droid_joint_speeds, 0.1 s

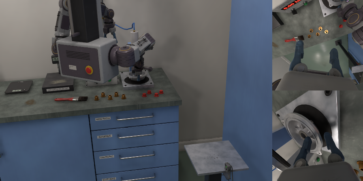R joints 97 1 45 69 26 -1 42, 522 -8 37, 42 29 -86, -69 -51 -51, 34. L joints 165 1 30 103 18 -64 13, 357 92 327, 0 0 -100, 0 -100 0, 72. Torso joints 582. Base. Camera -1334 -1095 850, 79 47 -39, 49 -87 -5

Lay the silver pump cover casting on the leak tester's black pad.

[0.48, 0.45, 0.07, 0.95, 0.14, 0.24, 0.17, 0.52, 0.00, 0.00, 0.00, 0.00, 0.00, 0.00, 0.00, 0.00, -0.001, 0.000, 0.000, 0.00]
